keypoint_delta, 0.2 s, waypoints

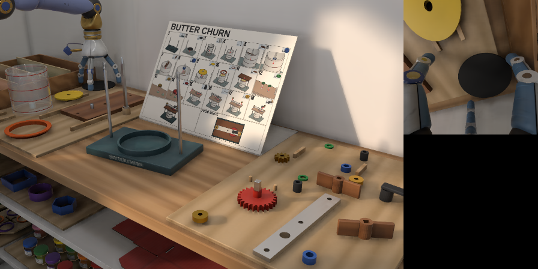R -374 441 1517, 0 100 -7, 4 7 100, 142, tips 0 -79 147, 68 39 147, -68 40 147. Base. Camera 475, -1 39 92, 100 1 0

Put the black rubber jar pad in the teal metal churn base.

R499500501502500503499502494t500502500i500500500m500500500 B500500500
